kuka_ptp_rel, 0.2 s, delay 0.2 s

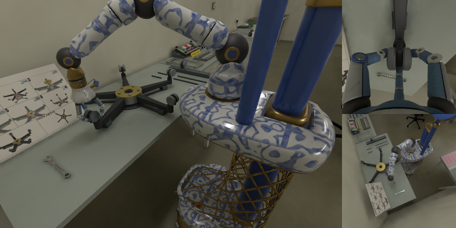R joints -21 58 31 74 -33 57 -111, 510 354 884, 1 -2 -100, -98 18 -2, 38, tips 0 -31 144, 25 18 145, -16 10 142. Torso joints 575. Base. Camera -131 635 1296, 49 -66 -56, -82 -58 -3

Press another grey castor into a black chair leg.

PTP_REL {A1 -0.01, A2 0.25, A3 -0.05, A4 -0.24, A5 -0.06, A6 -0.01, A7 -0.09}
GRIP(23.4)
SET_thumb({thumb_x 0.0, thumb_y -16.9, thumb_z 12.5})
SET_index({index_x 17.8, index_y 11.4, index_z 21.2})
SET_middle({middle_x -15.1, middle_y 9.7, middle_z 18.2})
